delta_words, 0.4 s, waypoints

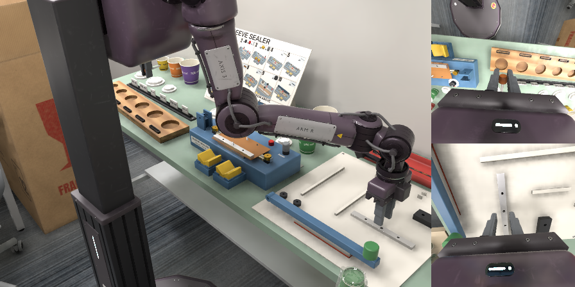R 366 733 820, 0 100 -1, 77 0 64, 27. L -255 541 1349, 0 100 -1, -64 0 77, 17. Base. Camera 779, -3 52 85, 100 6 0

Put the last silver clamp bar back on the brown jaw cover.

R down 29 tipaway 0 L right 0 tipaway 0 close 17 B500500500
